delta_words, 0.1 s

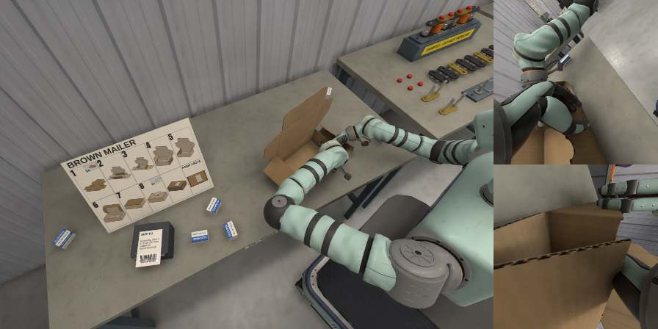R 318 864 687, -49 70 53, -73 0 -68, 0, tips 14 33 104, 17 42 105, 1 42 105. L 344 834 543, 0 100 1, -70 0 -71, 26, tips 13 -20 104, 18 -59 105, 3 -59 105. Base. Camera 896, -1 83 56, 100 2 0

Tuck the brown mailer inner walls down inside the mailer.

R right 1 down 3 tipaway 1 tipleft 1t507529485i499482491m502496498 L right 9 up 7 near 10 tipaway 0 open 19t500510500i500490500m499487499 B500500500
